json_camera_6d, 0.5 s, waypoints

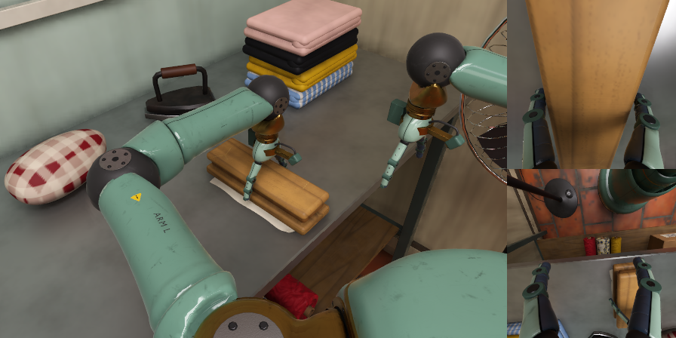R 225 -3 624, 1 76 65, -73 45 -52, 83, tips 0 -50 96, 0 49 97. L 22 22 741, 1 76 65, -68 48 -55, 83, tips 0 50 96, 0 -51 96. Camera 531, -1 -76 -65
{"right": {"position": [0.225, -0.003, 0.624], "rotation": [0.687, 0.470, -0.554, -0.726, 0.450, -0.519], "gripper": 0.083, "thumb": [0.000, -0.050, 0.096], "index": [0.000, 0.049, 0.097]}, "left": {"position": [0.022, 0.022, 0.741], "rotation": [0.731, 0.439, -0.523, -0.682, 0.479, -0.552], "gripper": 0.083, "thumb": [0.000, 0.050, 0.096], "index": [0.000, -0.051, 0.096]}}

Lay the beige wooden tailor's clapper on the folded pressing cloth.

{"right": {"position": [0.225, -0.003, 0.624], "rotation": [0.688, 0.470, -0.554, -0.726, 0.451, -0.519], "gripper": 0.083, "thumb": [0.000, -0.050, 0.097], "index": [0.000, 0.049, 0.097]}, "left": {"position": [0.022, -0.010, 0.687], "rotation": [0.727, 0.447, -0.522, -0.687, 0.473, -0.552], "gripper": 0.083, "thumb": [0.000, 0.050, 0.096], "index": [0.000, -0.050, 0.097]}}
